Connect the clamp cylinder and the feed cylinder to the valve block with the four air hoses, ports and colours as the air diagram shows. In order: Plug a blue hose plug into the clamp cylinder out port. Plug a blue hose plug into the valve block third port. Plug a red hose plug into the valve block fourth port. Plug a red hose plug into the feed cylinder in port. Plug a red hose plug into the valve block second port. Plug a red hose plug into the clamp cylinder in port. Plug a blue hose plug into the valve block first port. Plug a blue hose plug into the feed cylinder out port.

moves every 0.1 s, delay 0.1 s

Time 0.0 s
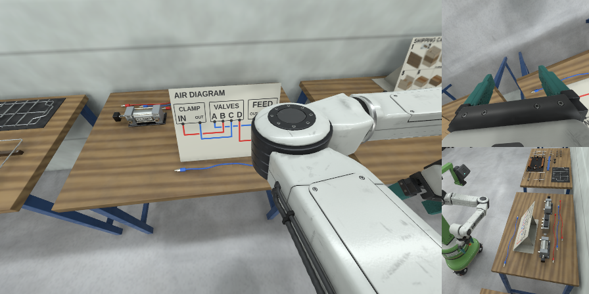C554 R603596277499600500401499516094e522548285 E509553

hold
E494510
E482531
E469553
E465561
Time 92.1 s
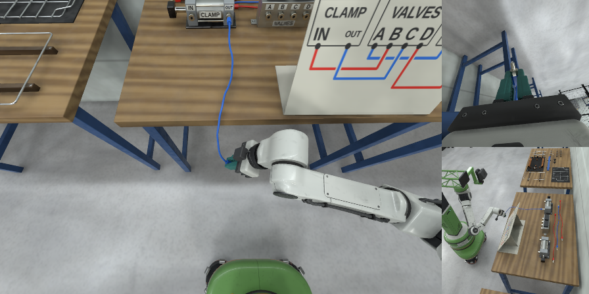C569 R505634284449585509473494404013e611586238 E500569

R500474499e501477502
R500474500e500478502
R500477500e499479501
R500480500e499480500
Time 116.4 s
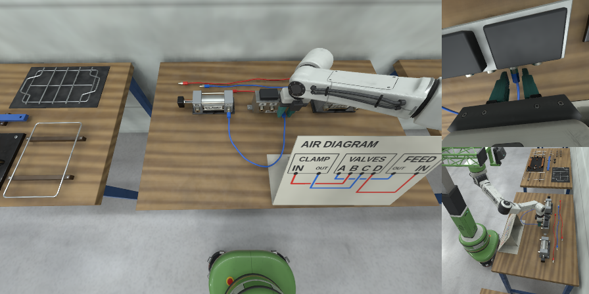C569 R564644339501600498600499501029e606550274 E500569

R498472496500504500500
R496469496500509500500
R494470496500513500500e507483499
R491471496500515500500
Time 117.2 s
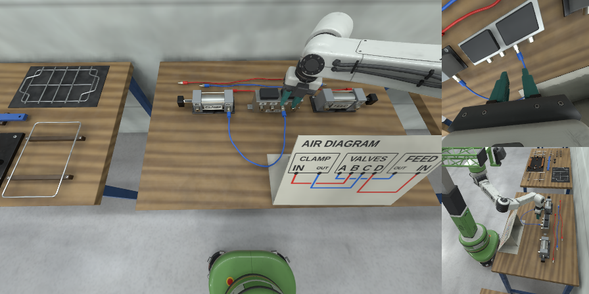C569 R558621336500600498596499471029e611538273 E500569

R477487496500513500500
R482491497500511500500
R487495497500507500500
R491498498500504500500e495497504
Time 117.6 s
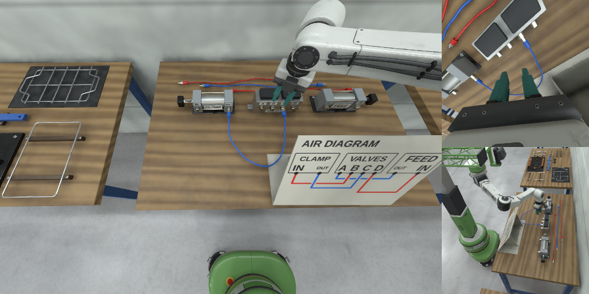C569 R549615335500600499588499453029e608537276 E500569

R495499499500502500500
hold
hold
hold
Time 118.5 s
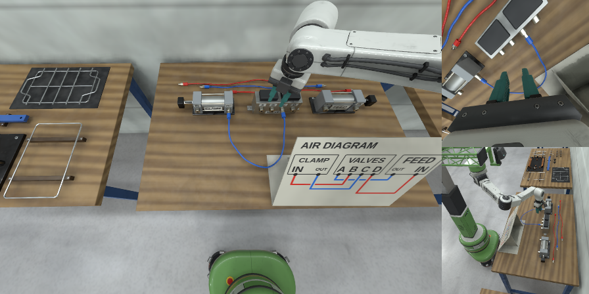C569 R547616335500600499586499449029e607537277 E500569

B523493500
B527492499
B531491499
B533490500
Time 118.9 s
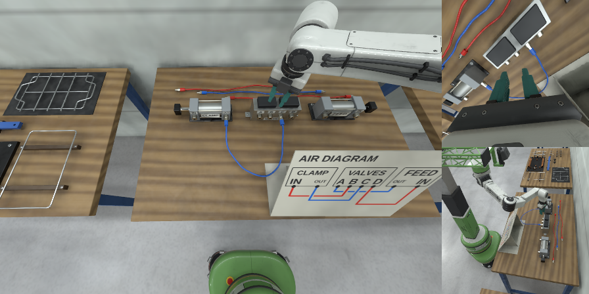C569 R547616335500600499586499449029e607537277 E500569

B534489500
B535489499
B533490499
B531491500
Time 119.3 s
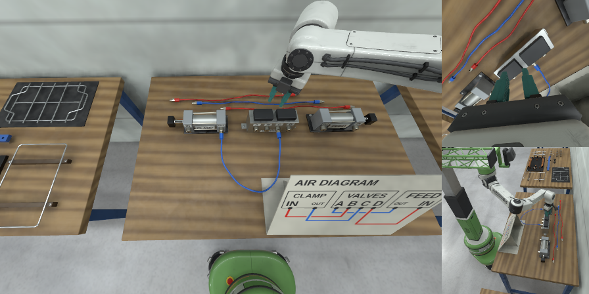C569 R547616335500600499586499449029e607537277 E500569

B527492500
B522493500
B517494500
B512496500
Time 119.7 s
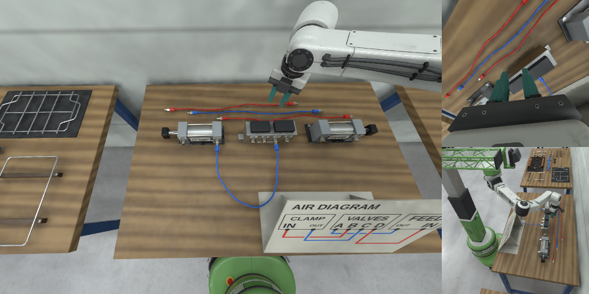C569 R547616335500600499586499449029e607537277 E500569

hold
hold
hold
hold
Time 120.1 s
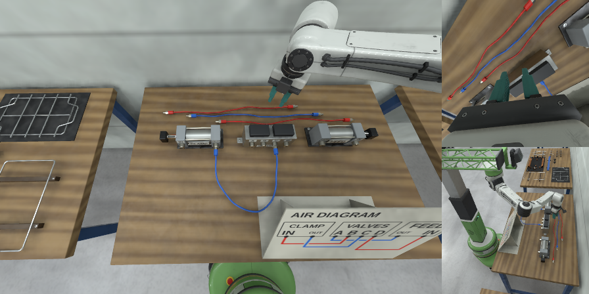C569 R547616335500600499586499449029e607537277 E500569

hold
hold
R498500500500501500500
R496499500500503500500
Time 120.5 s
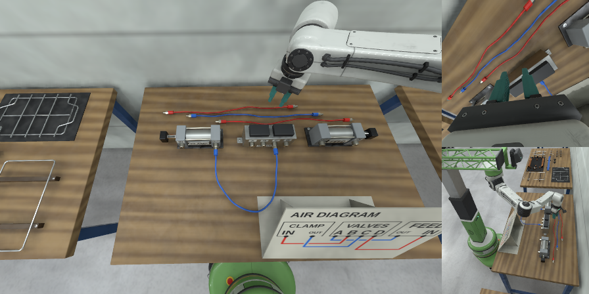C569 R547616335500600499586499449029e607537277 E500569

R493499501500506500500
R489500501500508500500
R485501501500511500500
R482502502500514500500
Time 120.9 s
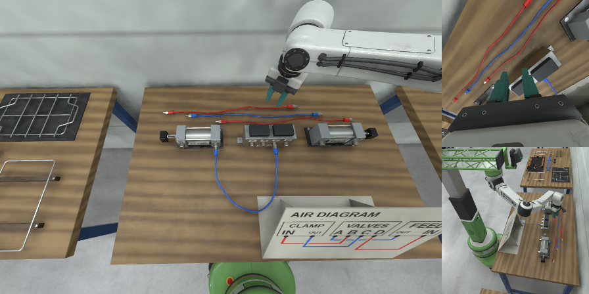C569 R544616335500600499582499443029e605538278 E500569

R480503502500515500500
R479503502500515499500
R479504501500515499500
R478505501501515500500e485505509
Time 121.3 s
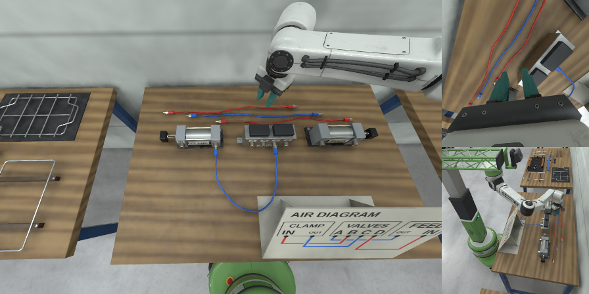C569 R536617336500600499568499427029e600541282 E500569

R477506501501515500500
R477506500500515500500
R477508500500515500500
R478509500500516500500
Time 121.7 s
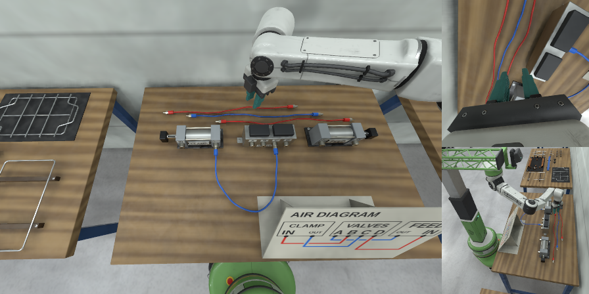C569 R526620336500600499551499414029e593544285 E500569

R478510500500516500500
R477510500501515500500
R476510500501515500500e481508507
R476512500500515500500
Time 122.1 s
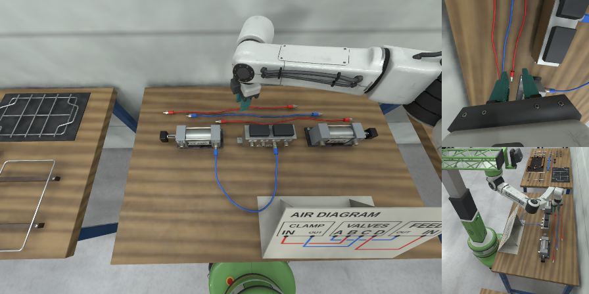C569 R517624337500600499530499404029e586549288 E500569

R477517500500514500500
R477522500500513500503
R480522499500510500500
R484519500500508500500
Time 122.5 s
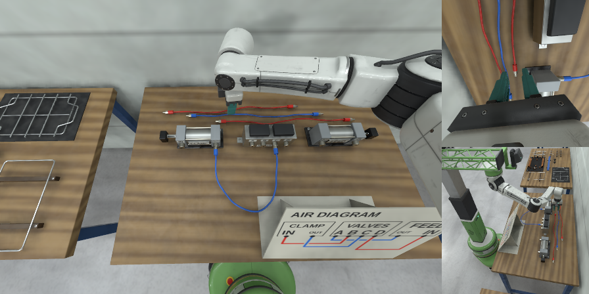C569 R507631337500600499509499400029e577553290 E500569

R490513500501505500500
R494508500501503500496
R497503500
R499501500
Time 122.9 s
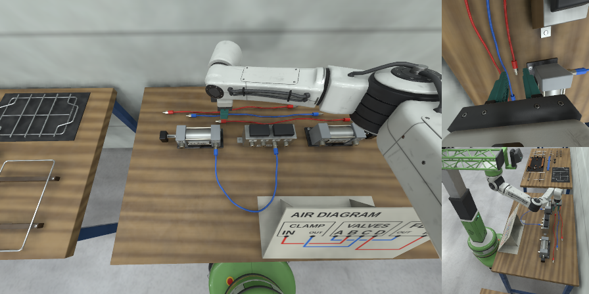C569 R502637337500600500501500400032e571558290 E500569

hold
hold
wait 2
R500502499
R500505500500500500503
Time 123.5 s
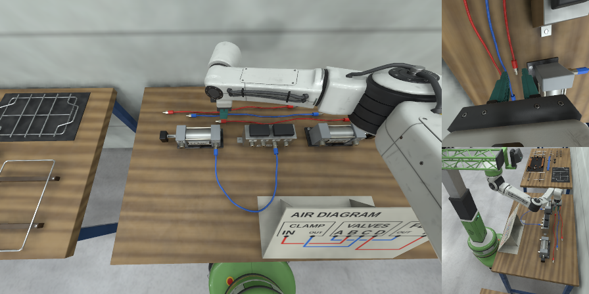C569 R502637337500600500500500400028e571558290 E500569

R500510500
R500515501e495504499
R500521500500500500497
R501524500
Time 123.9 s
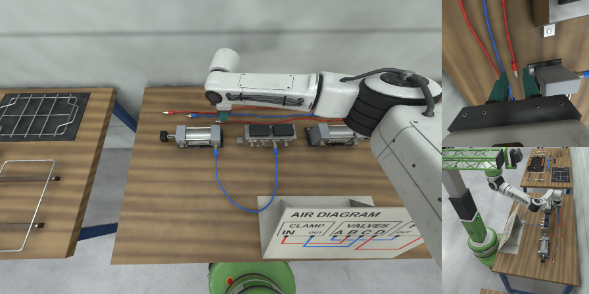C569 R501643337500600500500500400031e570560290 E500569

R501523500
R501518501
R500512500500500500505
R500507499
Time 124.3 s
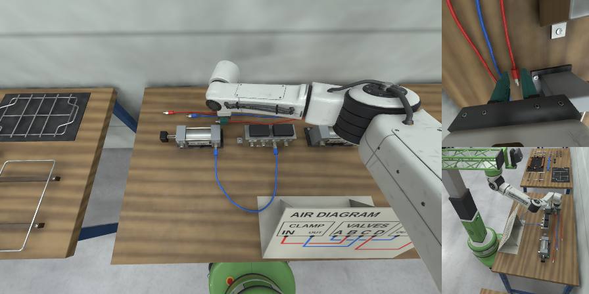C569 R502652337500600499500499400026e567565289 E500569

R500503500
hold
hold
hold
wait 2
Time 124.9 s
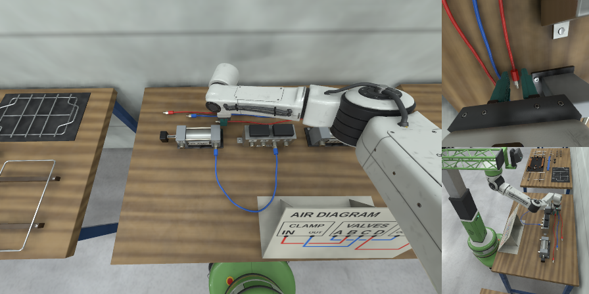C569 R502653337500600499500499400026e566566288 E500569

hold
R500500500
R499502499
R499503499
R499503500
R500502500
R500502500
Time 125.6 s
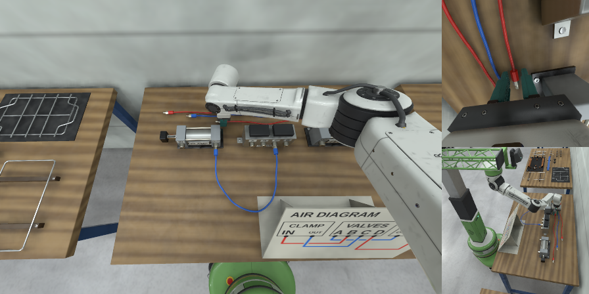C569 R502654337500600499500499400026e566566288 E500569

R500502500
R500502500
R500502499
hold
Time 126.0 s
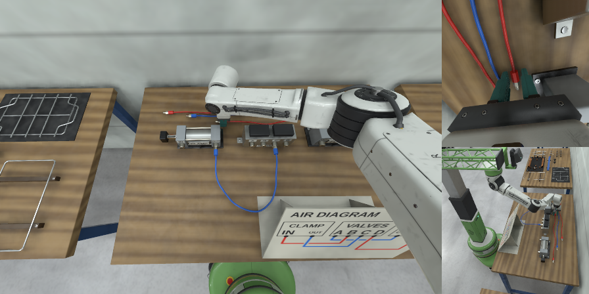C569 R501655337500600499500499400026e565567288 E500569

R500500500
hold
hold
R500499500500500500473
hold
hold
R500500499
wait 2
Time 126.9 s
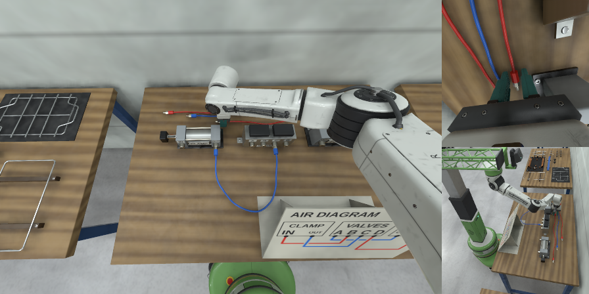C569 R501655337500600499500499400026e565567288 E500569

hold
hold
hold
hold
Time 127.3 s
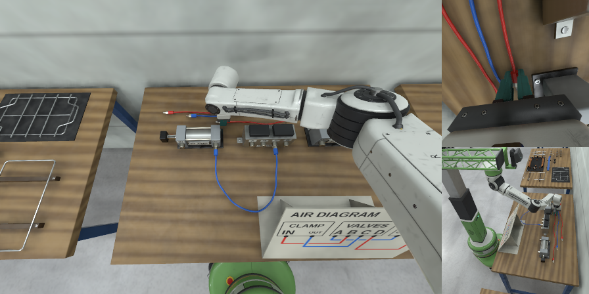C569 R501655337500600499500499400014e565567288 E500569

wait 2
R500496500
R500492501
R501484501e506490504
R502476501
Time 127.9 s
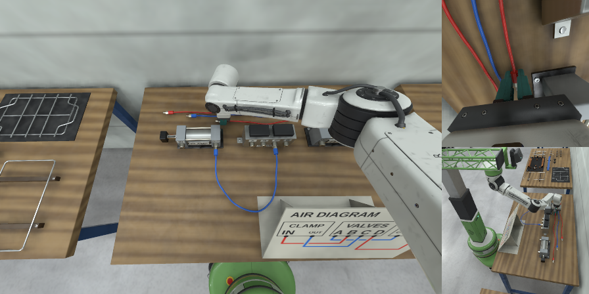C569 R501653337500600499500499400013e566566288 E500569

R503467501500501500500
R504461499500502500500
R509459495500506500500e520480502
R515461492500510500500
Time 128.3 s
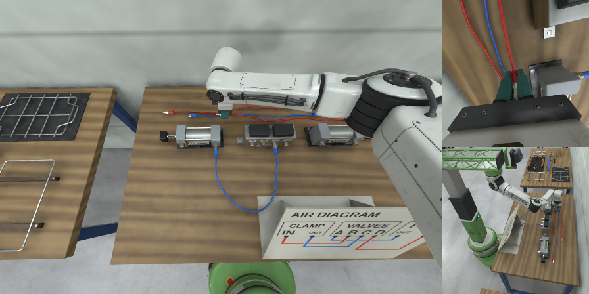C569 R503639337500600500498500400013e571560290 E500569

R521465489499512500500
R525470487499512500500
R528473485499511500500
R530476484500511500500e533489488
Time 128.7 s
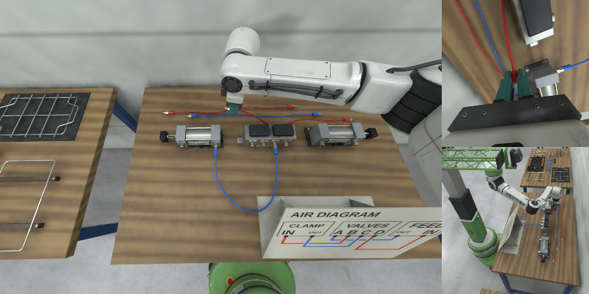C569 R512625332500600500481500402013e583554288 E500569

R530482483500513500500
R529487481499515500500
R525493480499516500500
R523498480499516499500
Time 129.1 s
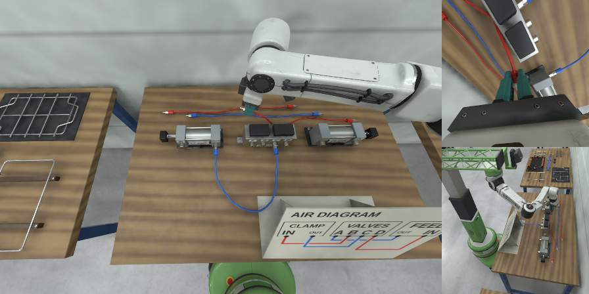C569 R524617325499600500462500407013e597551281 E500569

R521500480500516499500
R521500479500517500500
R520501478500517500500e521505479
R520502479499517500500
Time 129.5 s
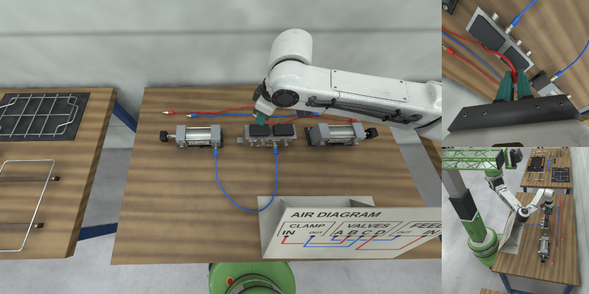C569 R533617316499600500441500419013e606554273 E500569

R519502479499516500500
R518502478499517500500
R517501478500517500500
R516501478500517500500
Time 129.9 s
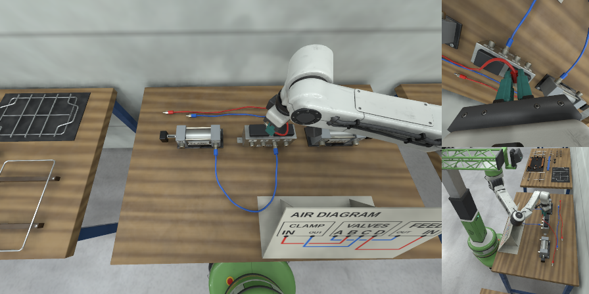C569 R541618307499600500423499436013e614557263 E500569

R517501479500516499500
R517502480499516499500
R516503481499517500500e512505476
R516505482500517500500
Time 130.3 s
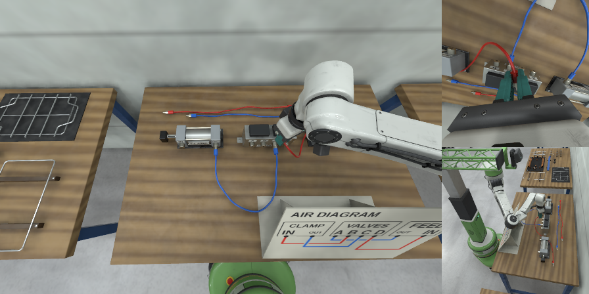C569 R548619298500600499410499456013e620560253 E500569

R514511482500517500500
R513519483500517500500
R512529485500516500500
R511535488500515500500
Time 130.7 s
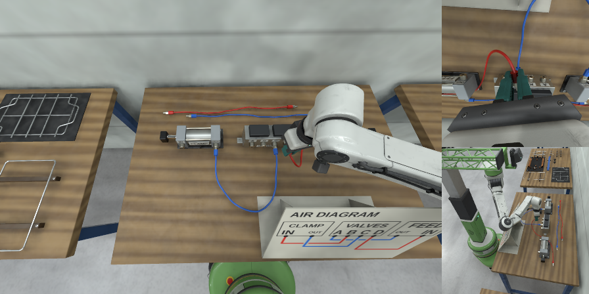C569 R554626291499600500402499480013e623566242 E500569

R509532491500513499500
R507525493500510499500
R505517495500506500500
R503510497500504500500
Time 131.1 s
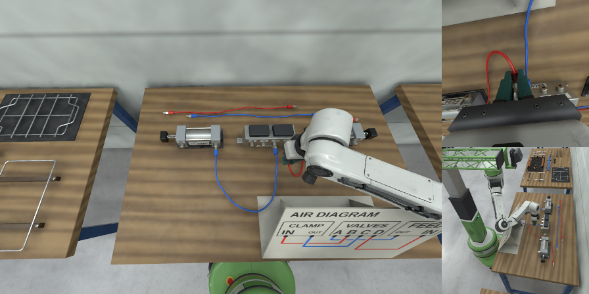C569 R557638288500600500400500497013e622573233 E500569

R501505498
hold
R499501498
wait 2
Re505492506
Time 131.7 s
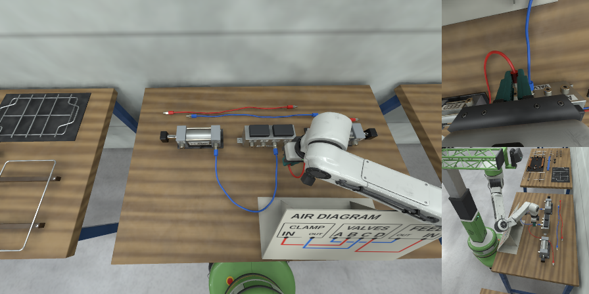C569 R558640287500600500400500499013e622575231 E500569

Re510478515
Re512466521
Re510462523
Re507462524
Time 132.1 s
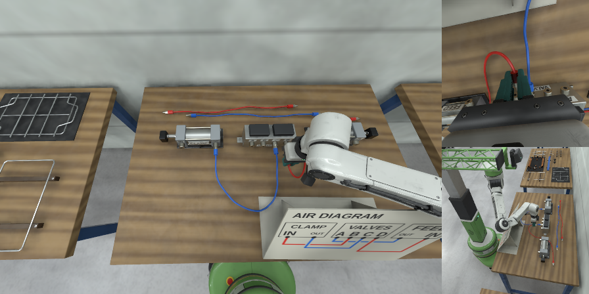C569 R558640287500600500400500499013e625566236 E500569

R500500500e504462524
Re502463524
Re499463524
Re497466523
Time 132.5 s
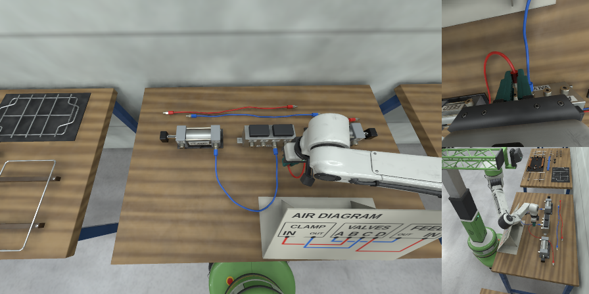C569 R558640287500600500400500499013e627551246 E500569

Re497478515
hold
hold
R501500500
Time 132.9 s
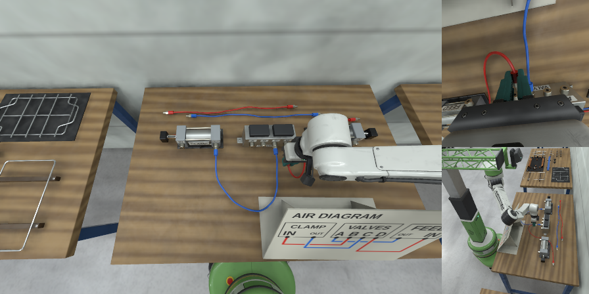C569 R558640287500600500400500500013e626542253 E500569

R503502500
R505505501
R506507503
R506508505
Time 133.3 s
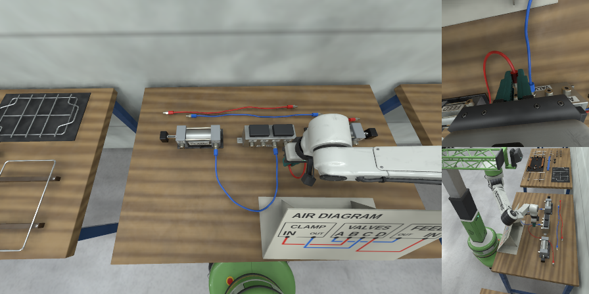C569 R559641287500600500400500499013e626542252 E500569

R507509507500500501500
R506508509
R504506511
R501504511
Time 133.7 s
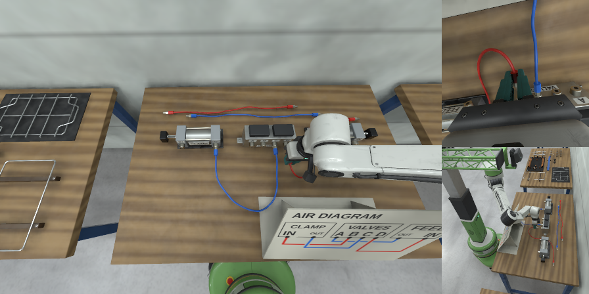C569 R562645290499600500400499499013e626544252 E500569

R501503510
R500502507
R500501505
hold
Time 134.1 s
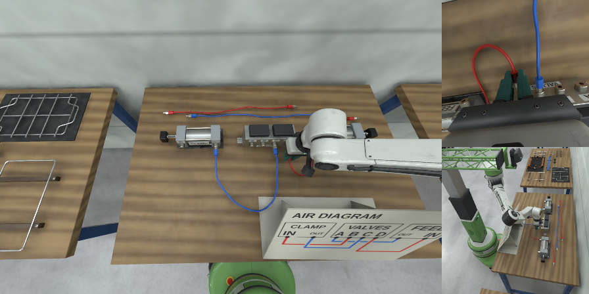C569 R562646294499600500400499499013e625544254 E500569

hold
hold
hold
R500499502
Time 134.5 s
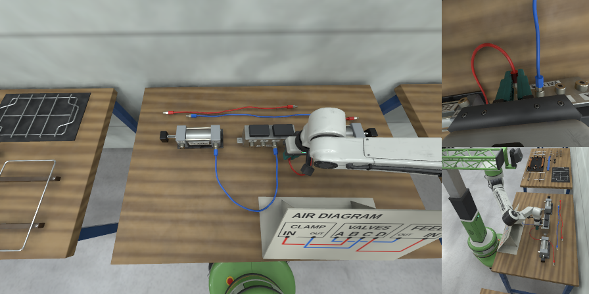C569 R562646295499600500400499499013e625544254 E500569

R500499503
R500500503
R500500503
R500500503
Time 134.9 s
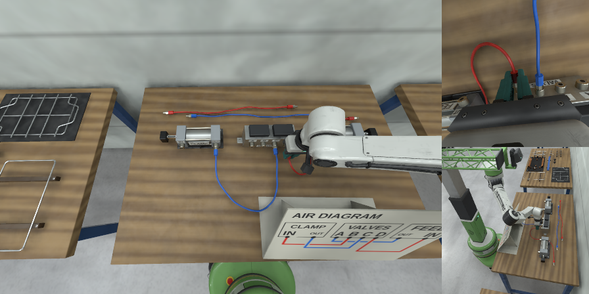C569 R562646296499600500400499499013e624544255 E500569

R500500503
hold
R500499504
hold
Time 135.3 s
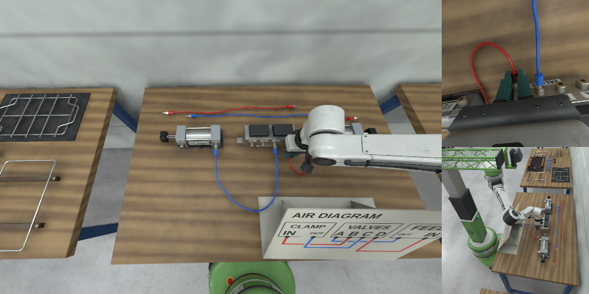C569 R562647296499600499400499500013e624544255 E500569

R501500503
R500500503
R499500504
R499499504
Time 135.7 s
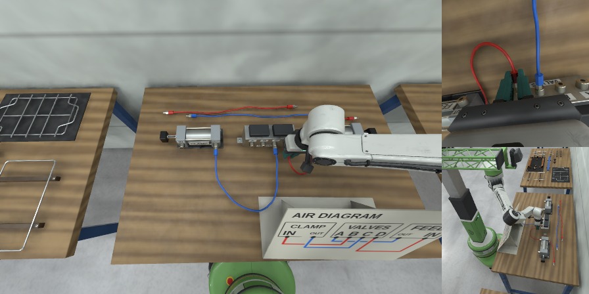C569 R562647296499600499400499500013e624544255 E500569

R500499503
R501498503
hold
R501499504
R502499504
R502500504
hold
R501501503
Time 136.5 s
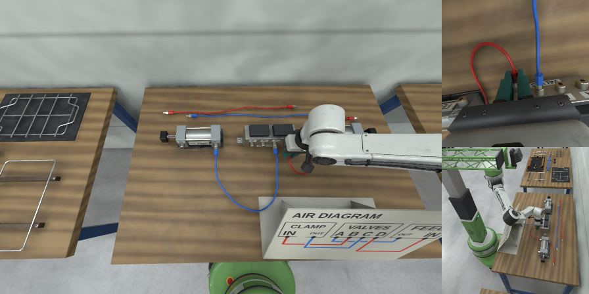C569 R562646296499600499400499499013e624544255 E500569

hold
R501502504
R500501503
R499499503
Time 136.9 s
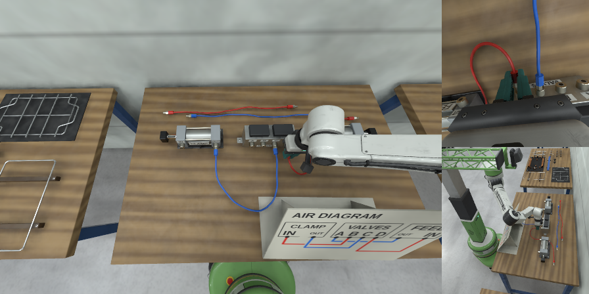C569 R562647296499600499400499499013e624545255 E500569

R498497503
hold
R499496504
R499496504
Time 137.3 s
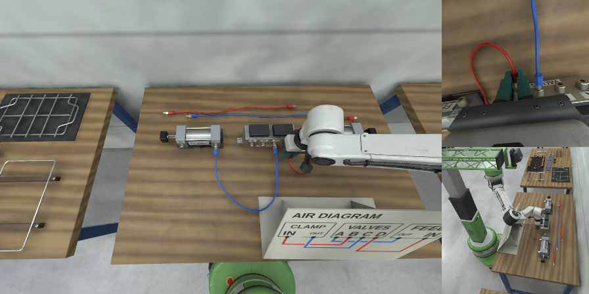C569 R562647296499600499400499500013e624545255 E500569

R500497503
R501499501
R501500502
R501500503
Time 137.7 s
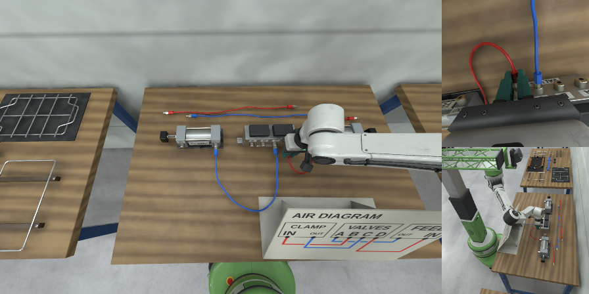C569 R562646297499600499400499499013e624544255 E500569

R501500504
R501500504
R501500504
R500499504
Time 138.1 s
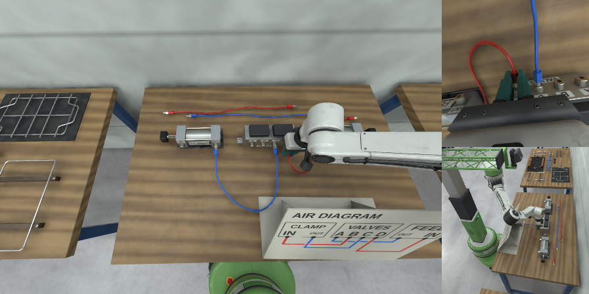C569 R562646298499600499400499499013e624545256 E500569

R500499505
R500499506
R501499507
R501500508
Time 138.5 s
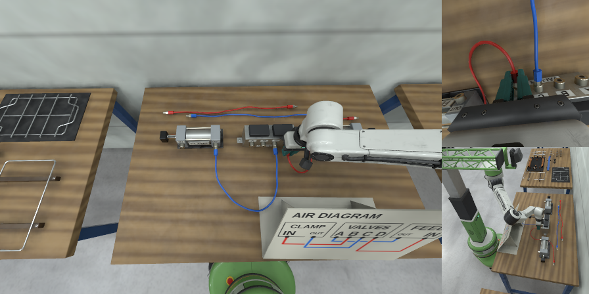C569 R561646299499600498400499499013e623544257 E500569

R501499508
R500499508
R500499507
R500499508
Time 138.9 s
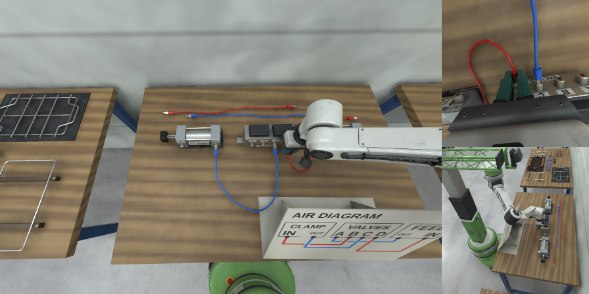C569 R561646300499600498400499499013e623544257 E500569

R500499508
hold
R500499509
R501498510
R501499510503499500500
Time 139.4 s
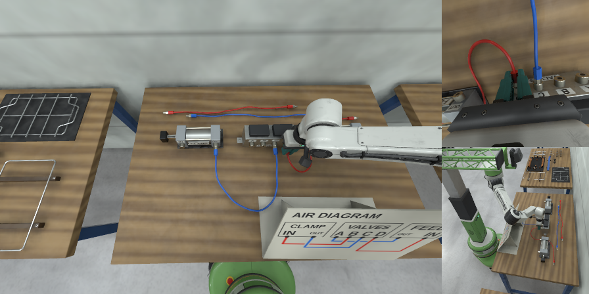C569 R561646300499600498400499499013e622544258 E500569

R501498510
hold
R500500500500500500500
hold
hold
